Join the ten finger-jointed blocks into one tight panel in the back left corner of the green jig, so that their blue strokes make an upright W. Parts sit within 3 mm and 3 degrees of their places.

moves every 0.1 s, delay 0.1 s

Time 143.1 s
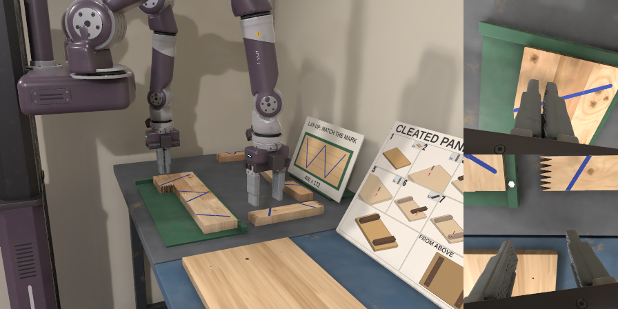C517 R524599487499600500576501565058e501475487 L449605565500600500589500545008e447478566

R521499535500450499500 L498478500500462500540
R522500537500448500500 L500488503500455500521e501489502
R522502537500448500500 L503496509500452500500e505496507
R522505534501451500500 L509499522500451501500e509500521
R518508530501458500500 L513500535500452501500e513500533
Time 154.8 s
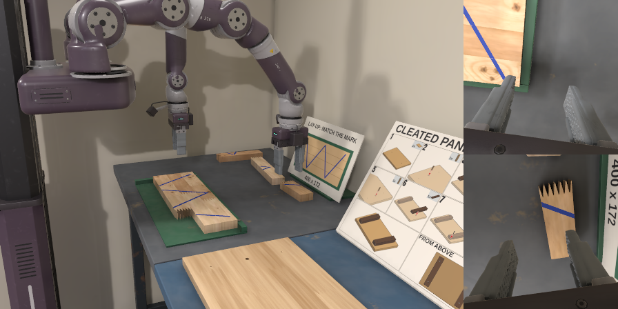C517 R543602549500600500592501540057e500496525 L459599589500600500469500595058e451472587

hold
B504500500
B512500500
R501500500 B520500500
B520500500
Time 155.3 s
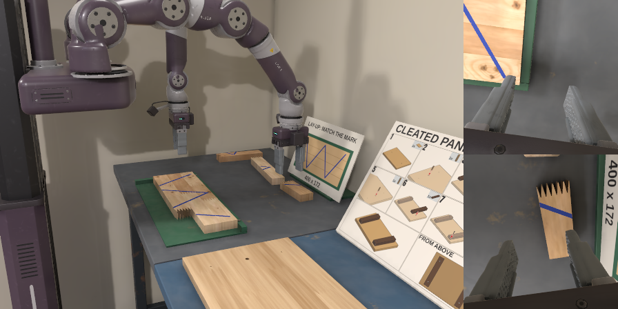C517 R545602550500600500592500540057e504497527 L461599590500600500469500595058e456472588

B512500500
hold
hold
hold
hold
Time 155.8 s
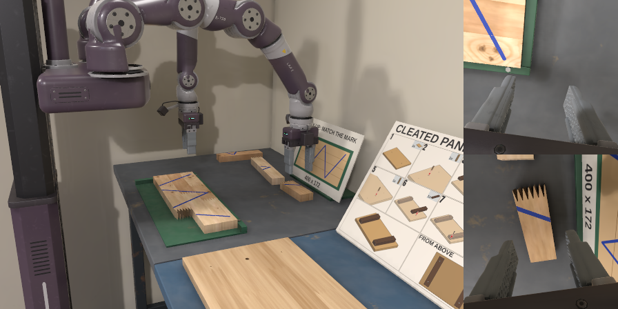C517 R550602551500600500592500540057e506496528 L465599591500600500469500595058e458472589

hold
hold
hold
hold
hold
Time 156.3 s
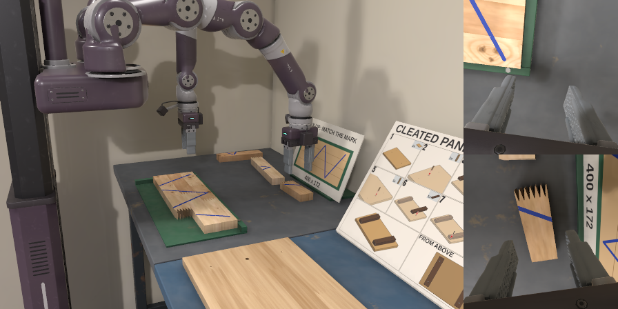C517 R551603551500600500592500540057e507496528 L466600592500600500469500595058e458472589

R497502500
R497507502
R497518502
R497527502
R497531501
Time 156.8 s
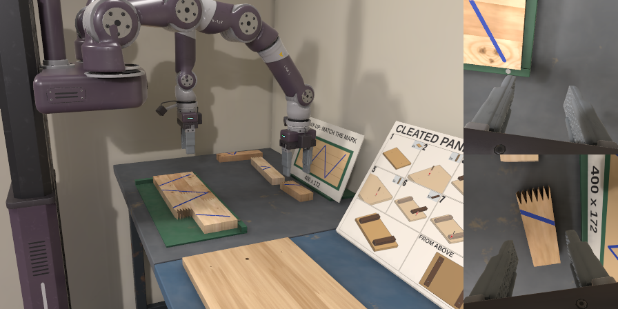C517 R549608552500600500592501540057e506503528 L466599591500600500469500595058e458472589

R498530500
R499521499
R499511499500500500460
R500503500500500499460
R499501500501500499460
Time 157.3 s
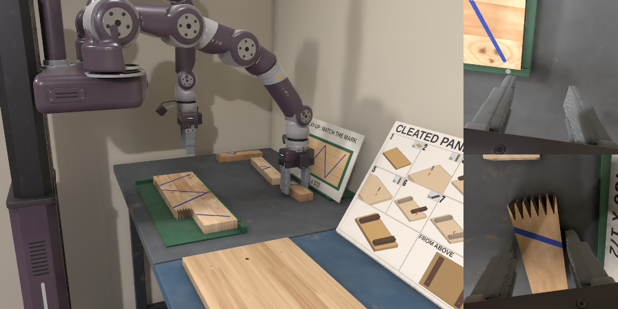C517 R549619552499600499592501540042e505514528 L466599591500600500469500595058e458472589

R498501500501500500490
R498500499500500500490
R498495499500500500490
R498487499
R499472500
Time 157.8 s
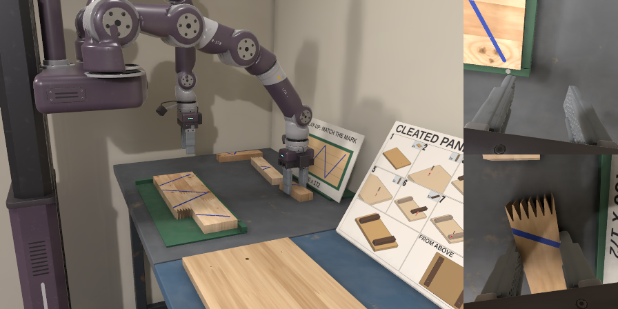C517 R549618552500600500592500540042e506511528 L466600591500600500469500595058e458472590

R496463497
R486468490
R474480480
R460490468
R450496460500501501500
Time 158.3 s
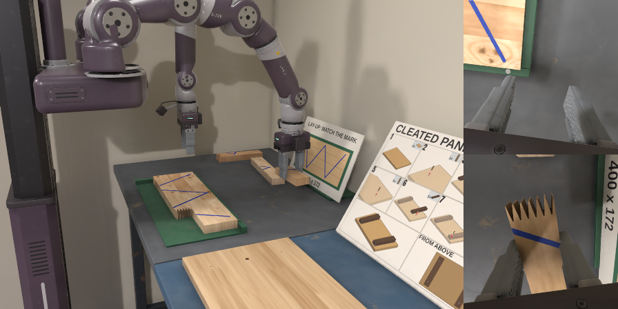C517 R542605546501600501592499540042e505489526 L466600591500600500469500595058e458472590

R443498456
R443498456
R442499455499501501500
R442500455
R443499456500501501500
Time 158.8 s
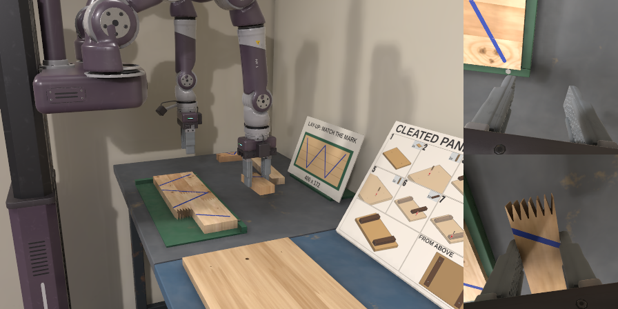C517 R513604523501600500592499538042e502478517 L466599591500600500469500595058e458472590

R443499456500501501500e503500476
R443499456
R444500456
R448499459499501500500
R453499464
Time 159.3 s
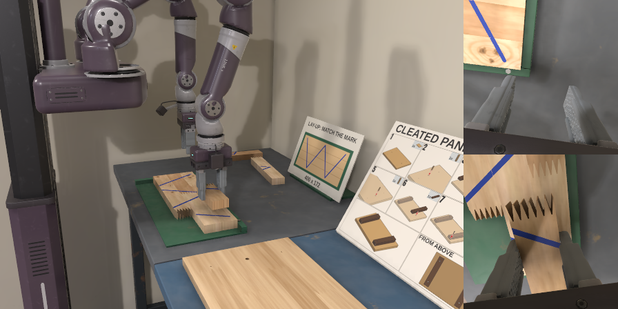C517 R484604499500600501593499537042e503482499 L466599591500600500469500595058e458472590

R467499475
R482500486
R492500495
hold
hold
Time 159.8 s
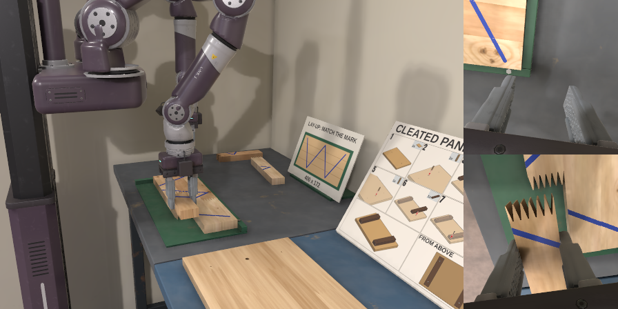C517 R472604490500600500593500537042e503485489 L466599591500600500469500595058e458472590

R499499500500501500500
hold
hold
R501502499
R503506498
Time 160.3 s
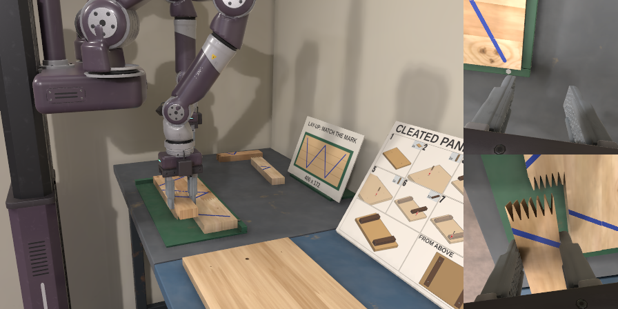C517 R472605490500600500593500536042e503486488 L466599591500600500469500595058e458472590

R504514498
R503521498
R501525499
R499524500
R499516500
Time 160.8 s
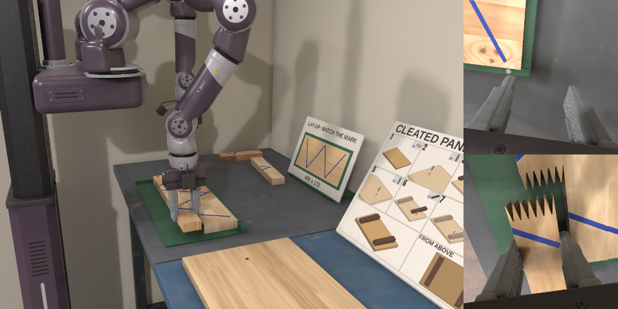C517 R474615489500600500593500536042e504497487 L466599591500600500469500595058e458472590

R499508500500499500514
R499503500500500500505
hold
hold
hold
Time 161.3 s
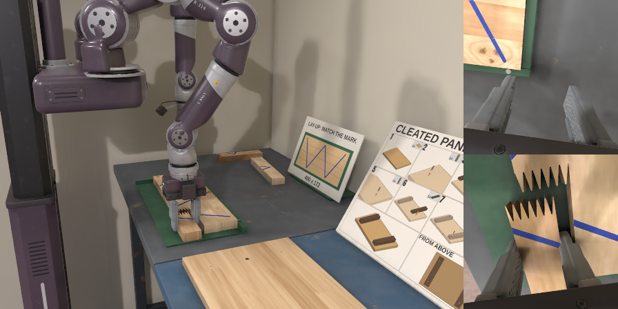C517 R474618489500600500593500536046e504499487 L466599591500600500469500595058e458472590

hold
R499498501
R499493501
R499488500
R499487500
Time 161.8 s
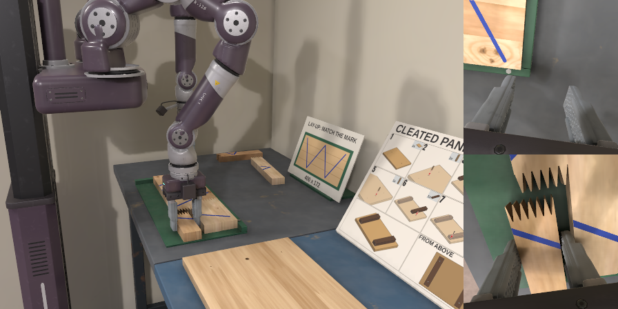C517 R474617489500600500593500536047e504497487 L466599591500600500469500595058e458472590

R499489500
R499494500
hold
hold
R499499500500500500462
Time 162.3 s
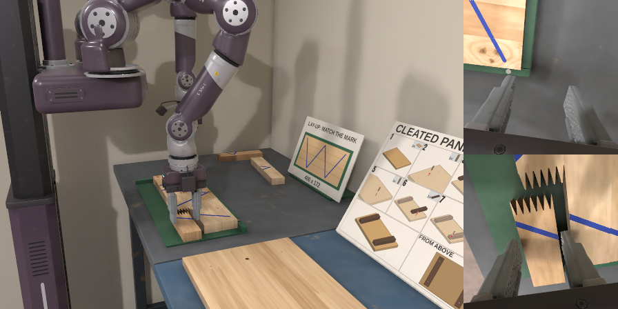C517 R474613489500600500593500536047e504494487 L466599591500600500469500595058e458472590

hold
hold
hold
R498501500
R497504500
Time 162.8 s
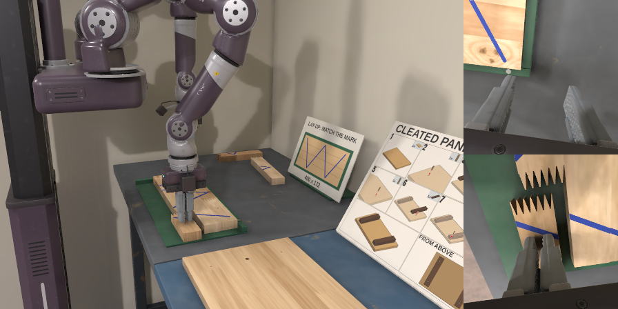C517 R473614489500600500593500536008e504494487 L466599591500600500469500595058e458472590

R498505500
R501502501
R504502502
R508502503
R509502504
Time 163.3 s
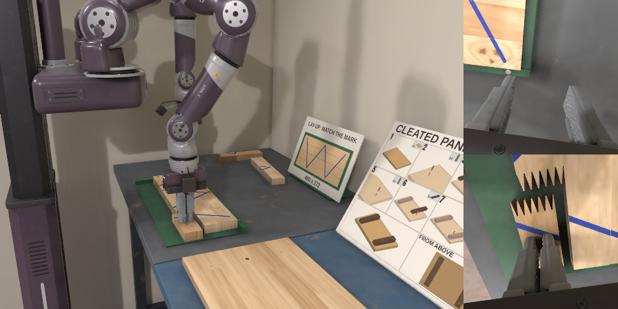C517 R475614490500600500593501536008e504494488 L466599591500600500469500595058e458472590

R508502505
R506502506
R502502506
R500502508
R498502510
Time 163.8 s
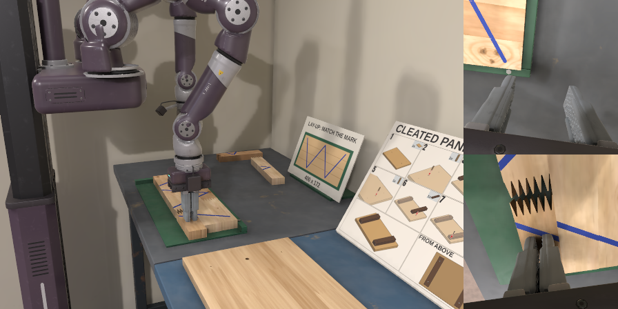C517 R476614492499600499594501535007e504493494 L466599591500600500469500595058e458472590

R498502510
R498502509
R498502509
R498502508
R499502507501499500500
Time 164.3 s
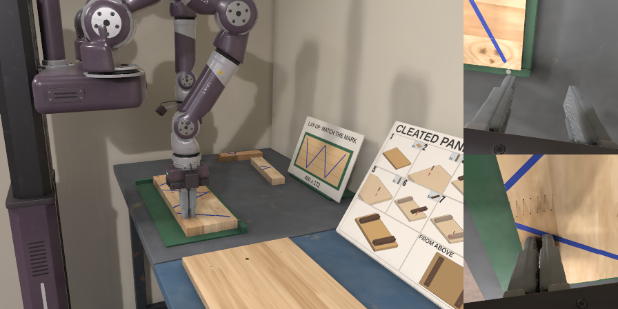C517 R475614496500600499593500536008e504494501 L466599591500600500469500595058e458472590

R499502506
R499502505
hold
hold
R499502503
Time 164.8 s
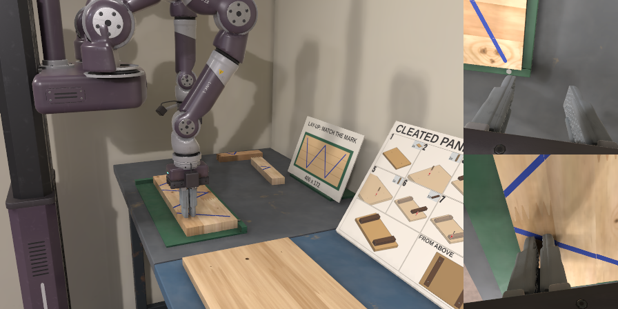C517 R475614498500600499593500536008e503494502 L466599591500600500469500595058e458472590

hold
R499499502 L501499501500499500500
R499493500 L505499502500496500500
R498482495 L516499505500488500500
R495469489 L532499509500478500500
R491467477500500500527 L545499512500469500500
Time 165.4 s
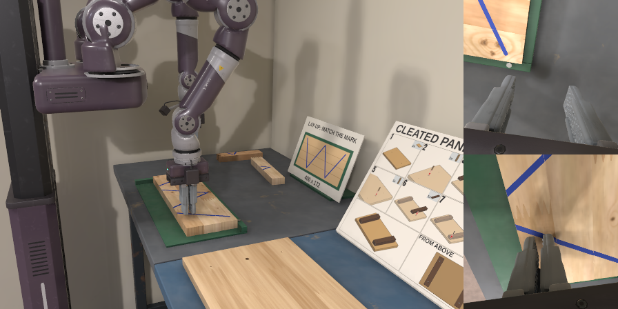C517 R475609497500600500593500536008e503487498 L471599593500600500457500590058e461473591

R485472461 L554499514500462500500
R481482448500500500540 L559499515500459499500e520514506
R478492441500500500522 L561499515500459499500e521517506
R477498442499500500500 L561500515500459499500
R478499448 L560501516500459499500
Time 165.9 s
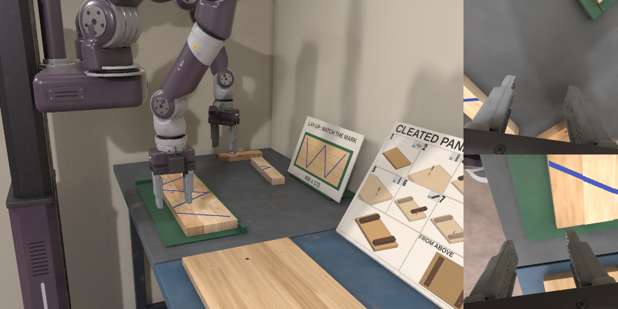C517 R466599472500600502593499537057e486479450 L502600601499600499408499540058e471481594

R482499461 L557503517500460499500
R488499476 L552507516500464499500
R495499489 L539508512501474499500
L524506507501484499500
R499500499 L511502502500493498500
